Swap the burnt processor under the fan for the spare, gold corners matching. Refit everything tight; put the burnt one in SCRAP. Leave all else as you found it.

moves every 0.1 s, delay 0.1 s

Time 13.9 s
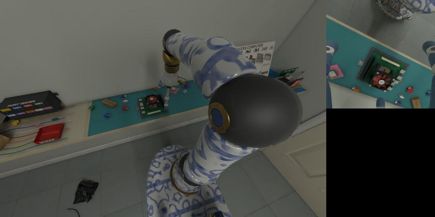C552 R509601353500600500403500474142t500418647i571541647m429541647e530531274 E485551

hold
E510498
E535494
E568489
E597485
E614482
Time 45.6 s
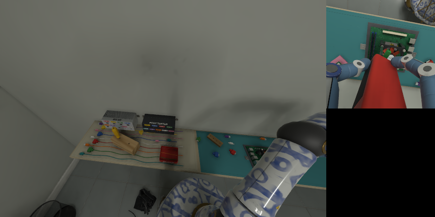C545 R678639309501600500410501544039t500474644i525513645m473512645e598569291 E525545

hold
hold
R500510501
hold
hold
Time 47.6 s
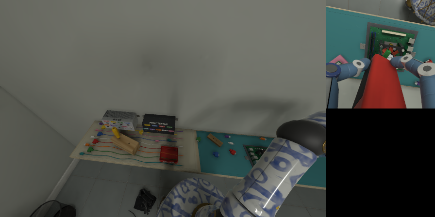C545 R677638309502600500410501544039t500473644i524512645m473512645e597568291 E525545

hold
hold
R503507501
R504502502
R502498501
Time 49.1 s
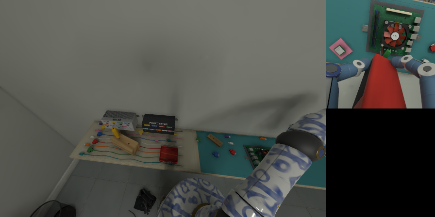C545 R680635327500600500410500544040t500474644i525513645m474513645e607583291 E525545

hold
R499502500
R497505500
R498505500
R499505500
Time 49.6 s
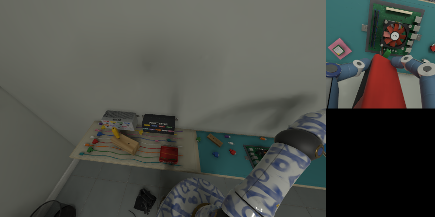C545 R679637327500600500410500544040t500474644i525513645m474513645e606581292 E525545

R500507500
R499507500
R499506500
R499507500
hold
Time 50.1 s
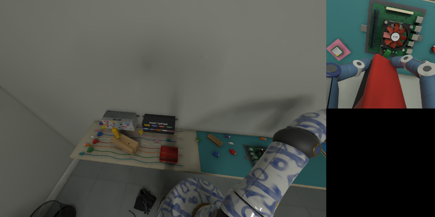C545 R679639327500600500410500544039t500474644i525513645m474513645e605581293 E525545

R500507501
hold
hold
R498507500
R497507500
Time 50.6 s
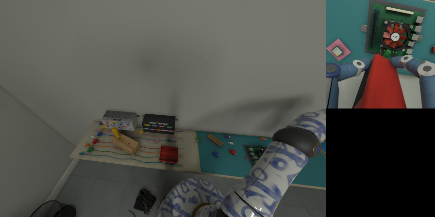C545 R679639327501600500410501544040t500474644i525513645m474513645e605580294 E525545

hold
hold
hold
hold
R499507500
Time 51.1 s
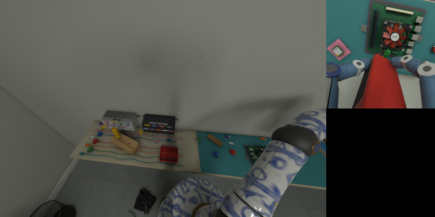C545 R679639327502600500410501544040t500474644i525513645m474512645e604579294 E525545

hold
hold
hold
hold
hold
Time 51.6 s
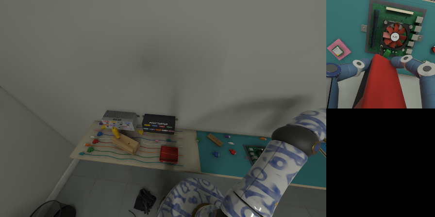C545 R679639327502600500410501544040t500474644i525513645m474512645e603579294 E525545

hold
hold
hold
hold
hold
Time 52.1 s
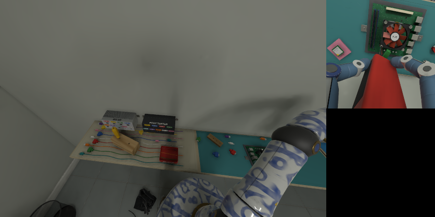C545 R679639327502600500410501544040t500474644i525513645m474512645e604579294 E525545

hold
hold
hold
hold
hold
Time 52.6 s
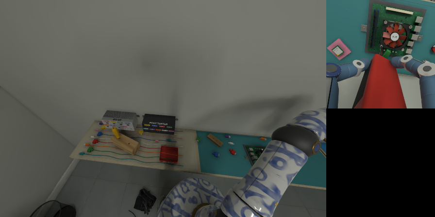C545 R679638327502600500410501544040t500474644i525513645m474512645e604579294 E525545

hold
R501505501
R503500501
R503495501
R500490500
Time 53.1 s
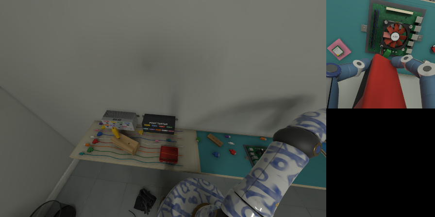C545 R679638327500600500410500544040t500474644i525513645m474513645e605581293 E525545

R494485500
R486485501e484485506
R474491502
R465499504
R465504503
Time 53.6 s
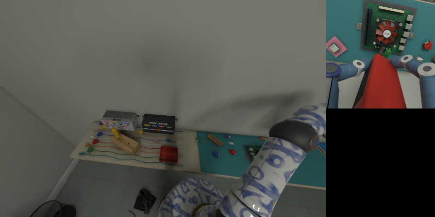C545 R669633328500600501410500544040t500474644i525513645m474513645e594571296 E525545

R472505502
R485503501
hold
hold
R500499500
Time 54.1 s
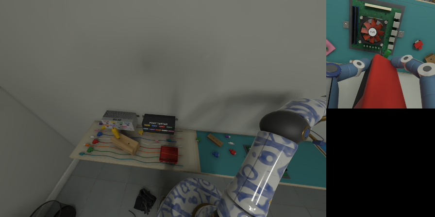C545 R661635329500600500410500544040t500474644i525513645m474513645e586566297 E525545

hold
hold
hold
R499499500
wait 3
R500501500
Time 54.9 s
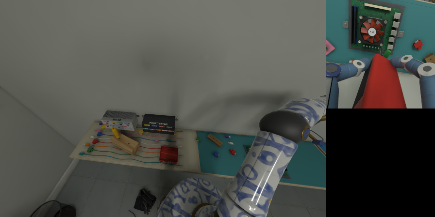C545 R661635329500600500410500544040t500474644i525513645m474513645e586566297 E525545

R500504500
R500506500
R500506500
R500506500
R500506500
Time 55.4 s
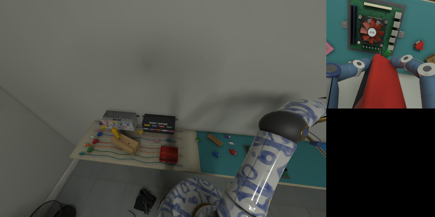C545 R661638329500600500410500544040t500474644i525513645m474513645e587566298 E525545

R499506500t500526487m535481477
R499508500
hold
hold
R498508500
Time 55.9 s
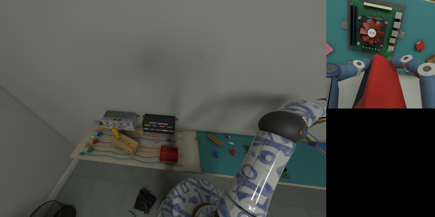C545 R662639329501600500410500545039t500474644i525513645m474512645e587567298 E525545

R496508500
hold
hold
R499507501
hold
